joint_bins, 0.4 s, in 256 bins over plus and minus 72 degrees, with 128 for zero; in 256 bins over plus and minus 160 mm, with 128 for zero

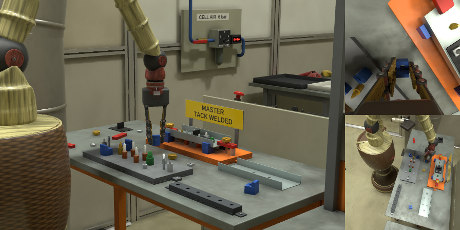R joints -13 21 37 91 0 31 -57, 565 121 52, 0 0 -100, 94 -35 0, 28. Torso joints 288. Base. Camera -264 -1592 530, 45 87 -20, 89 -46 0

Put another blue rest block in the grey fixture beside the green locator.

128 125 127 129 128 131 128 38 128 128 128 128
